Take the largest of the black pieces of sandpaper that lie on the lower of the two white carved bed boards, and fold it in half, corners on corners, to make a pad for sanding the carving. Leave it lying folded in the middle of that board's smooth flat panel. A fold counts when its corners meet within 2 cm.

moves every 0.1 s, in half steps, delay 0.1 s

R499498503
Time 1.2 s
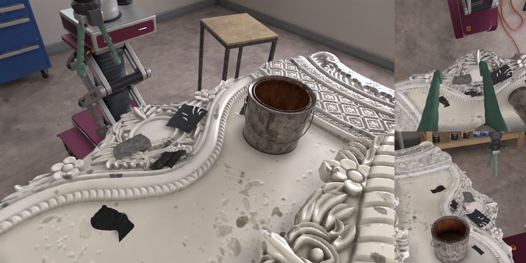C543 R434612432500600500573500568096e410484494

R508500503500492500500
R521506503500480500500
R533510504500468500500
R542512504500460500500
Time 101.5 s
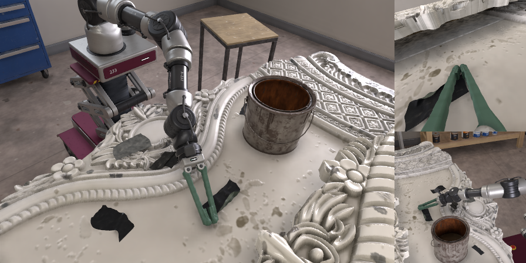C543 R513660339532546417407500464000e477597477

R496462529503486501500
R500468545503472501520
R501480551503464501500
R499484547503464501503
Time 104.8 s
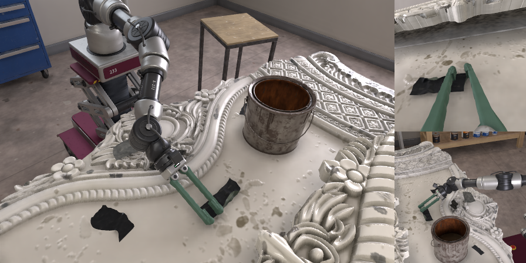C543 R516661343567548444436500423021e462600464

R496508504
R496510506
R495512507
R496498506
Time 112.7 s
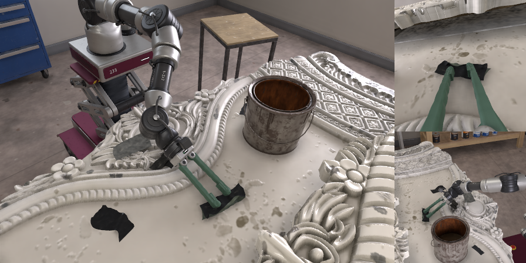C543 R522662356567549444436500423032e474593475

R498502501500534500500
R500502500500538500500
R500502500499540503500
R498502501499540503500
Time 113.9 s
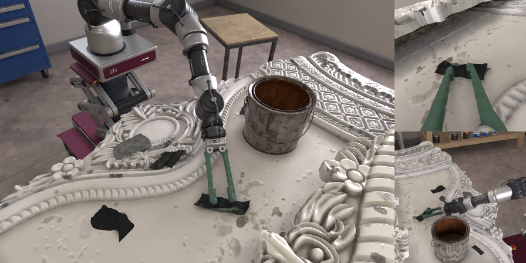C543 R522662355510549413401500488032e485591488

hold
hold
hold
R496494506
R496484506
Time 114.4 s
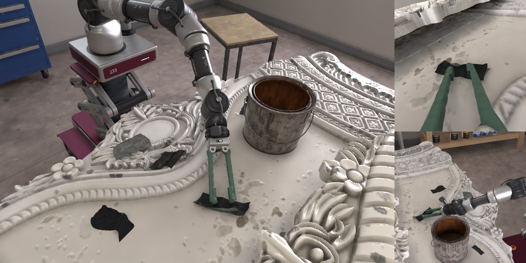C543 R522662355508549413400500491032e484590488

R496468506500500500500
R496462506500498500500
R490470507503486501500
R484484508504472500503
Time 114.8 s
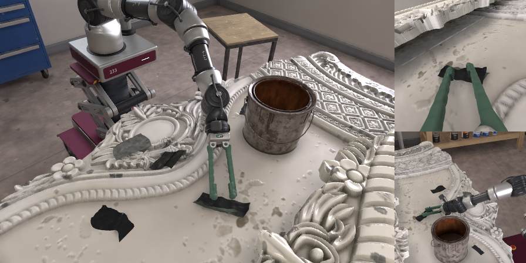C543 R522656355509549413401500490032e483583488

R480492510505466502500
R481496512506466504496
R479494511507466501500
R478496513507464501500
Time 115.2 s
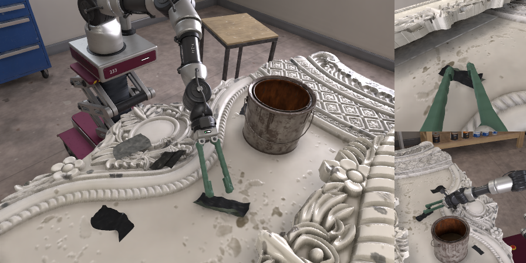C543 R518653355528552420406499467030e479576486

R478498513506464504500
R479498512506466504500
R481498512508466503500
R479498511506464504500
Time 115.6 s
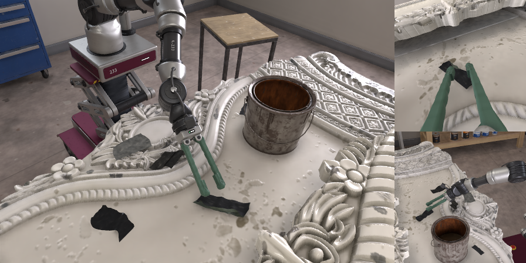C543 R515652356546556431417499444029e469569478

R478498509505464502503
R480500510506466504497
R479502511504466504500
R479502511504466504500
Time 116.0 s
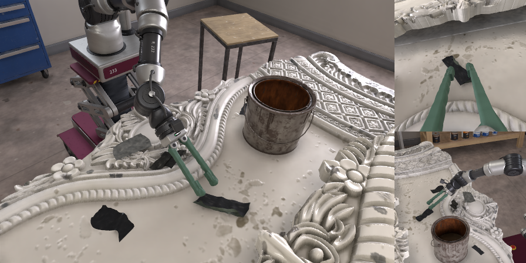C543 R511651357560559447434499425027e460569470

R479502511504466504500
R479502511504468504500
R484502508504480503500
R491500504500492500500
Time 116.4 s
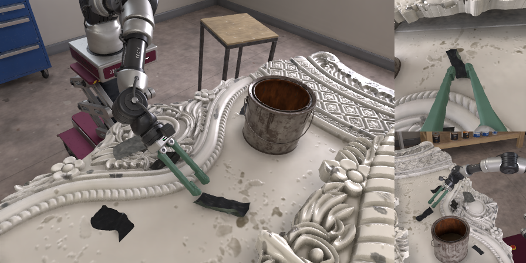C543 R507652359569563464453500412026e453573464

hold
R497496504
hold
hold
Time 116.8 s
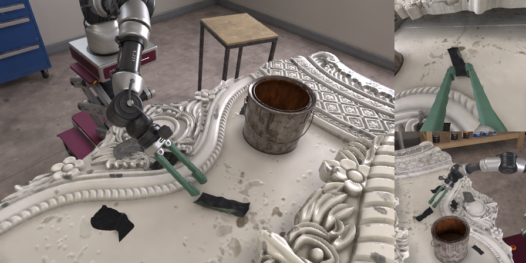C543 R507652359569563465455500411026e453574464

hold
hold
R497496504
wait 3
R503512501
R505524497501500502500
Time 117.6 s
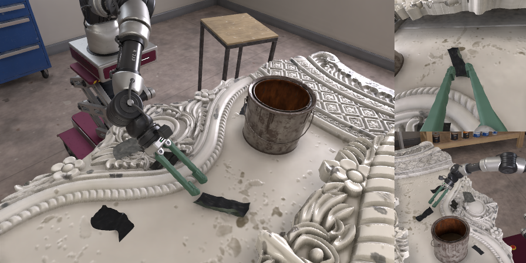C543 R507653359569563465455500411026e453574464

R504530498
R499522503
R497518504
R496516502
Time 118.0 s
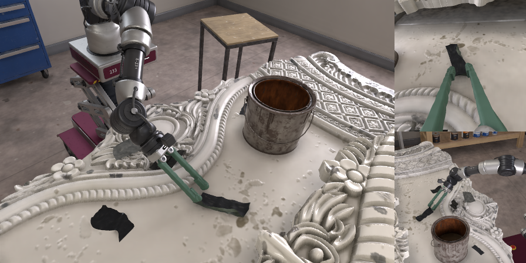C543 R508659358569563465455500411026e453579462

R496514502
R496510502
R497506504
hold
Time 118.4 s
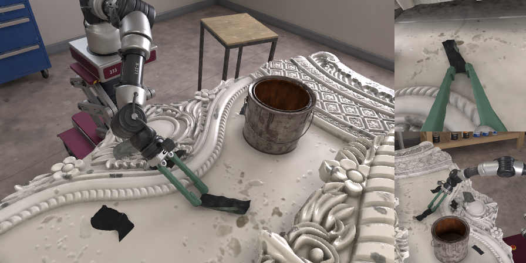C543 R508662358569563465455500411027e453581461

hold
hold
R497498504
hold
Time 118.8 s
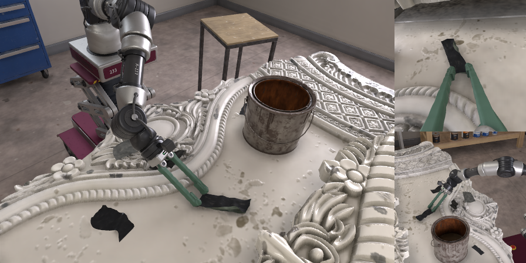C543 R508662358569563465455500411027e453581461

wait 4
R497502504502500499500
R499508503504500498500
R499512503
R500516504502500499500
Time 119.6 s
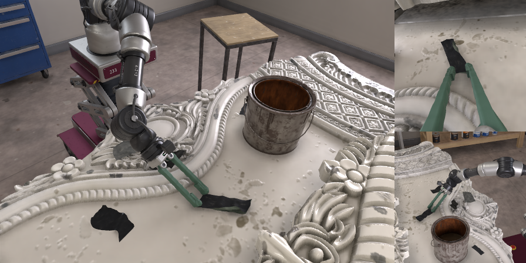C543 R508662357570563466455502411027e452582461

hold
hold
R497514504
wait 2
R498514505501500502497
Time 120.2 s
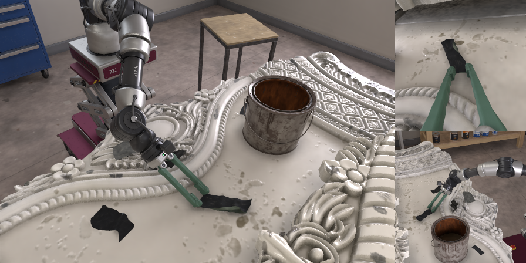C543 R508662357570563466455502411027e452583460

hold
hold
hold
R497514504503500501495
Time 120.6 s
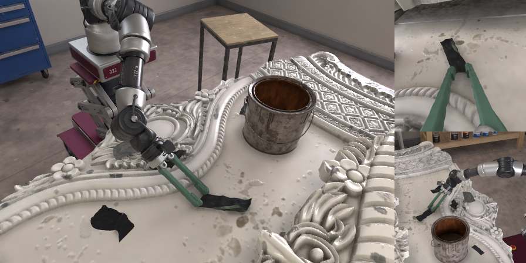C543 R509662358570563466455502411025e452582461

hold
hold
hold
R496516504500500500496
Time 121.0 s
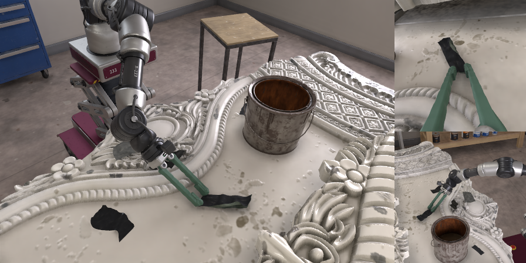C543 R509662357570563466455502411020e452583460

hold
R496514504
hold
R496514504502500504495
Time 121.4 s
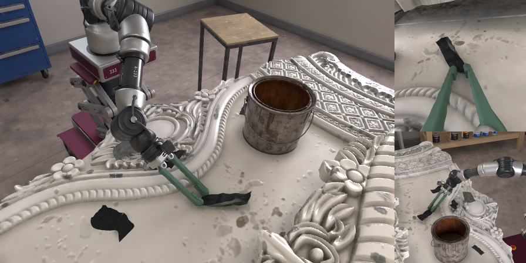C543 R509662357571562466455502411017e452583460

hold
hold
hold
R496516504
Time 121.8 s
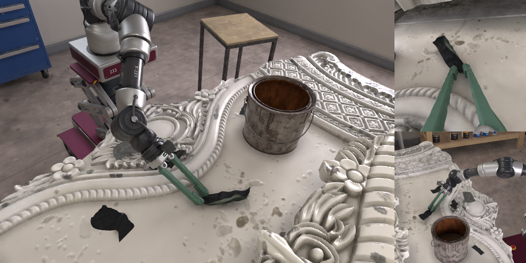C543 R509662357570563466455502411013e452583460

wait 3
R496500504500500500500
R496496504501502502503
R495490503
R495478503500500500515
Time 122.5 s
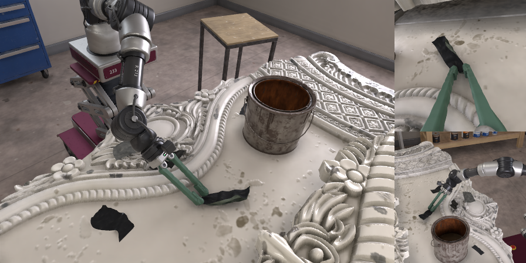C543 R509662358570563466455502411016e452582461

R493466504498500501500
R492460506496502502540
R487460511496502502540
R482464509498500501529
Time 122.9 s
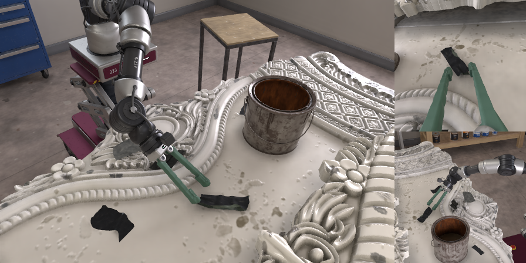C543 R508654358569563464454500411067e453576463

R486476507
hold
hold
hold
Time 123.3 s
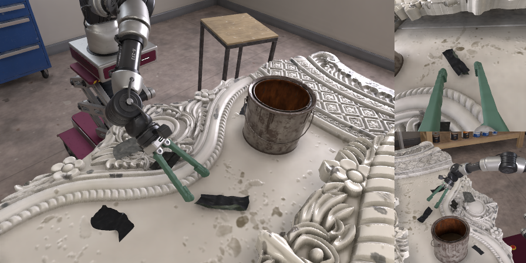C543 R506652359569563464454500411072e453573464

R487476506500500500514
R477452512500500500524
R465432520
R456428524
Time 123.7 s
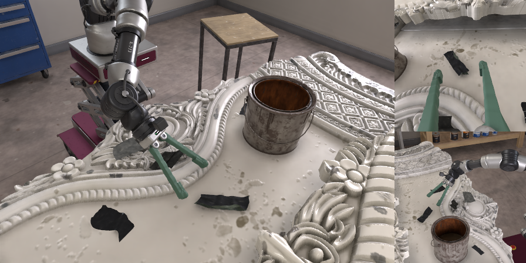C543 R502643360569563464454500411096e451566466

R453432526
R454440525
R470464517
hold
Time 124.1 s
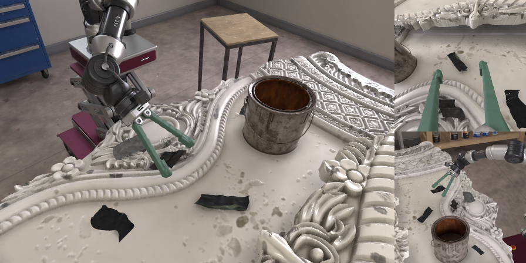C543 R494632365569563464454500411096e449556470

hold
R499498503
hold
hold
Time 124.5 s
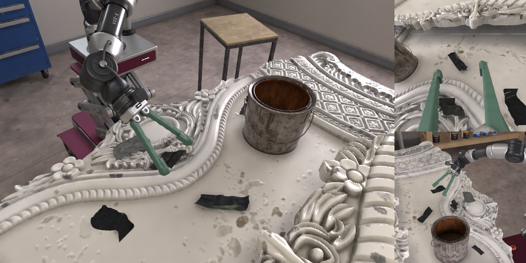C543 R494631365569563465454500411096e448555471

hold
hold
hold
hold
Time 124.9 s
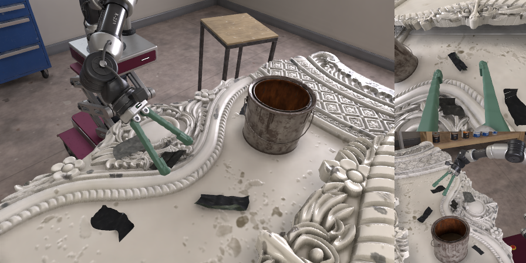C543 R494631365569563465454500411096e448555471

hold
hold
hold
hold
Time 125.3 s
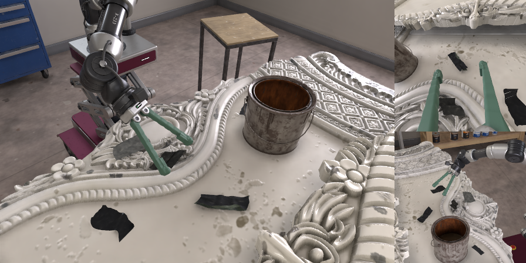C543 R494631365569563465454500411096e448555471

done
